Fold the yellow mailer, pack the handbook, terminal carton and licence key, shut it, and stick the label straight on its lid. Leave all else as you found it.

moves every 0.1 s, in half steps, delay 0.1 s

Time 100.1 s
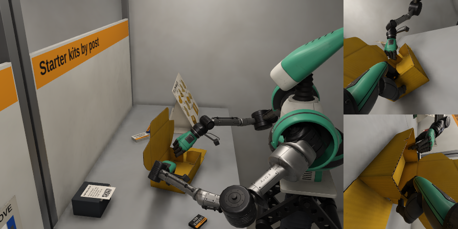C522 R504694581446578531451500413000t516536606i519550607m506545562r490543556l478542551e617665622 L496692525498593536471534411003t516465623i516441625m507455564r490457557l478459552e546649430

hold
L502522499
hold
Lm500501502
hold
Lm500502502
L502520499t501503500i500498500
L502504499t500511501i499491501m500501504r500502503l500500502
L501484497493500500500t500517501i499485501m500503508r500502504l501503503
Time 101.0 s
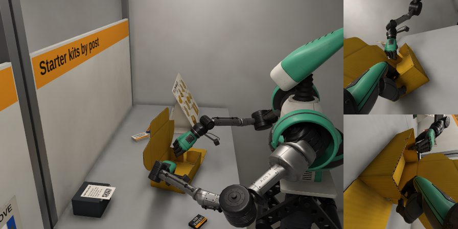C522 R504694581446578531451500413000t516536606i519550607m506545562r490543556l478542551e616665622 L496692525498593536471534411007t516468623i516438624m507455564r490458557l478459552e546649429

L499476498480498505500t499516501i499485501m499502507r500500504l501502505
L496476498465494512500m499501509r500500504l501500503
L496484498455494515500i500495500m500499504r500499503l501500503
L495486496454494516500m500499502r500500502l500500503
L495488496458494516500r500500502l500500502
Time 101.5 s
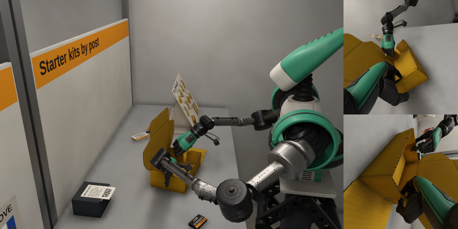C522 R504694581446578531451500413000t516536606i519550607m506545562r490543556l478542551e617665622 L495688523490599512472509404032t515485624i515421626m506457575r490459564l479461557e542641431

L495490496464494514500l500500502
L496494498476496510500r500501501e483476515
Lr500501501
hold
hold
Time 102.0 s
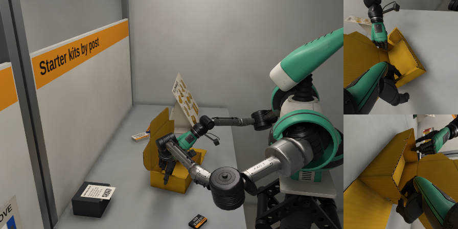C522 R504694581446578531451500413000t516536606i519550607m506545562r490543556l478542551e616665622 L494686522481598490476486404033t515486624i515421626m506457574r490460566l478461560e538636433

L500512500
L499522498
L499526498
L497524499
L498524501
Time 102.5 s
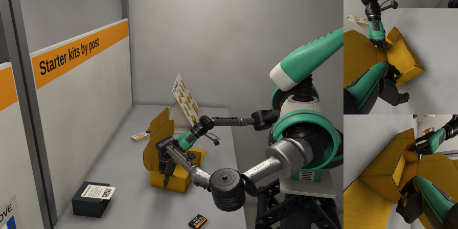C522 R504694581446578531451500413000t516536606i519550607m506545562r490543556l478542551e616665622 L494690522481598491476486404032t515486624i515421626m506457573r490460566l478461560e539638434

L499528498
L500528496m500499503
Lm500499504
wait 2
Rt501510494i502492495 Lm500499505
Rt500501500i500499500 Lm500499506
Rt500499500i500501500
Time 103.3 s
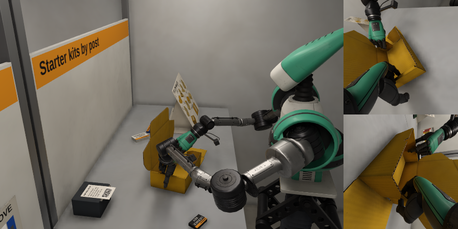C522 R504694581446578531451500413000t516536606i519550608m506545562r490543556l478542551e616665622 L494690522480598492476488404032t515486624i515421626m507457570r490460566l478461560e539639433

Rt500498500i500502500 Lm500499507
Rt500498499i500502500
Rt500497499i499503500 Lm499499508
Rt501492500i499511500m500498503r500500503l500499503
Rt501489502i498516500m500499504r500499504 Lm499498509
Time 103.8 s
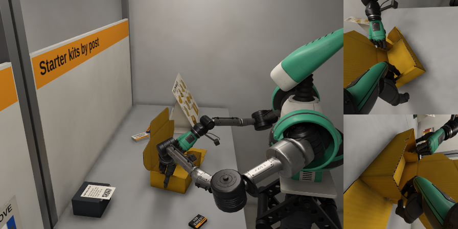C522 R505694581446578531451500413004t516531606i519555608m506545563r490543556l478541551e616665622 L494690522480598493476488404032t515486624i515421626m506458571r490460566l478461560e539639433

Rt500486501i498519500m500499510r500498507l501498506
Rt499487503i498516500m500499509
Rt499492501m500500506r500501503l500500503 Lm499497509
Rt500498500r500500502l500500502 Lm499496509
Rt501501498m500501501r500500502l500500502
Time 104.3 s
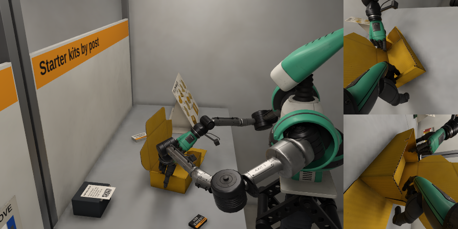C522 R505694581446578531450500413030t515515608i516577608m506543573r490542563l478540558e616665622 L494690522480598493476488404032t515486624i515421626m506458573r490460566l478461560e539639433

Rm500500501 Lm500495509
R498490501t500501499 L500526496
R502468499r500499501 L498520497
R506446499499500498500 L499518498
R511436498497500495500
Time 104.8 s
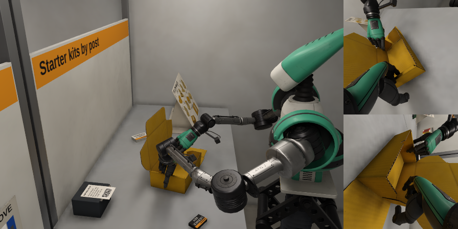C522 R506688581446578531451500413029t516517607i516577608m506543574r490540566l478539559e616664623 L494690521480598493476488404032t515486624i515421626m506457575r490460566l478461560e539639433

R520442509492500482500
R532456527482500462500 Lm500496506
R541474541475498445500
R542484552470498438500
R541498564472500445500 Lm499497505
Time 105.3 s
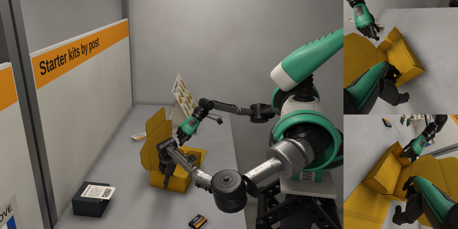C522 R516679587474595517452503412029t516517607i516577608m506543574r490540566l478539559e612656628 L494690521480598492476488404033t515486624i515421626m507456575r490460566l478461560e539639433

R537514582477502458500
R534530596484504470500
R528538602489504478500
R521538590494504485500 Lm500498505
R515532572497504490500
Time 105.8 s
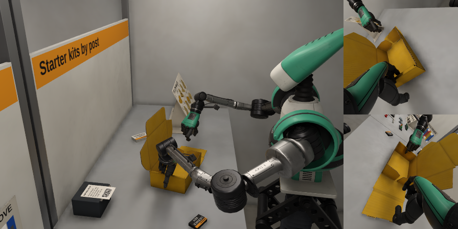C522 R525685609499600504450503413029t516517607i516577608m506543574r490540566l478539559e616652631 L494690522480598492476488404033t515486624i515421626m506456574r490460566l478461560e539639433

R510522548
L499518498
R499504505
R496502500499500498500
hold
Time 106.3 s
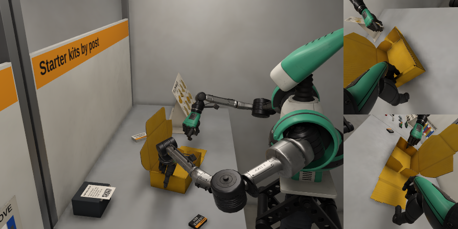C522 R527687615501600504450504414029t516517607i516577608m506543574r490540566l478539559e617652632 L494690522480598492476488404033t515486624i515421626m506456574r490460566l478461560e539639433

Lm499498505
Ri504494503
hold
Ri504488496 Lm500499505
Ri503488495
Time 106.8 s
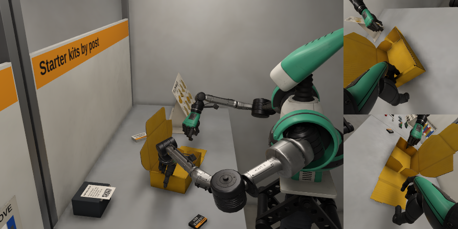C522 R527688615502600503450504414025t516517607i520570609m506543574r490540566l478539559e617652632 L494690522481598492476488404033t515486624i515421626m506456574r490460566l478461560e539638433

Ri502488495
Ri501490494
Ri500490493
Ri499491493 Lm500498504
Ri499492492
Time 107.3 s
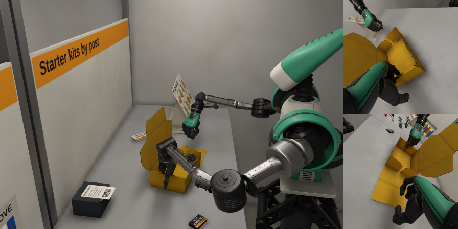C522 R527688614502600503450504414016t516517607i522552599m506543574r490540566l478539559e617652632 L494690522481598492476488404032t515486624i515421626m506457574r490460566l478461560e539638433

Ri499492492
Ri499493491 L499518498
Ri499494491
Ri499495491
Ri500495491
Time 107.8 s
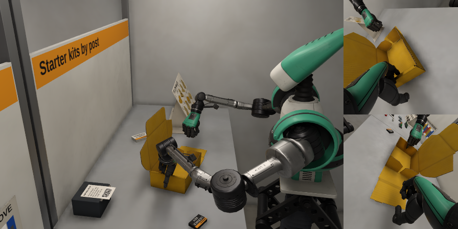C522 R527688614502600503450504414011t516517607i520542585m506543574r490540566l478539559e617652632 L494690522481598492476487404033t515486624i515421626m506457574r490460566l478461560e539639433

R498518501502500499500i500496491
R500548500503500498500i500496492 L497518495
R502572499503500498500i499497493
R502578499505500497500 L498518492
R498568501i500499498 L497518490
